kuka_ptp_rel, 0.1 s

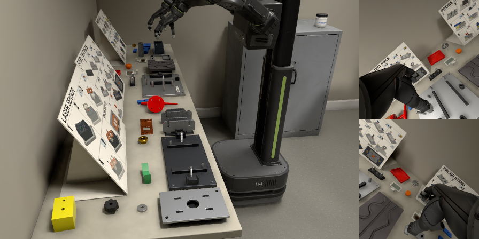R joints 117 51 -109 111 75 -64 66, 551 -179 221, 0 9 -100, 100 1 0, 67, tips 13 0 105, 18 79 105, 3 81 105, -10 80 102, -23 79 90. L joints 128 39 -117 112 81 -63 77, 530 111 249, 0 -6 -100, -100 -1 0, 65, tips 13 -3 106, 18 -80 107, 3 -82 106, -10 -83 102, -24 -82 89. Torso joints 680. Base. Camera 672 1728 644, -11 -88 -47, -99 13 0

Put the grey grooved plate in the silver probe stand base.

R: PTP_REL {A1 -0.31, A2 1.00, A3 -1.49, A4 0.51, A5 -1.07, A6 1.91, A7 0.39}
R: GRIP(57.7)
R: SET_index({index_x 0.0, index_y -1.2, index_z 0.0})
R: SET_middle({middle_x 0.0, middle_y -1.5, middle_z 0.0})
L: PTP_REL {A1 -1.73, A2 -2.16, A3 -0.17, A4 -0.57, A5 -1.86, A6 0.67, A7 2.68}
L: GRIP(70.0)
L: SET_thumb({thumb_x 0.0, thumb_y -1.9, thumb_z 0.3})
L: SET_middle({middle_x 0.0, middle_y 0.8, middle_z -0.9})
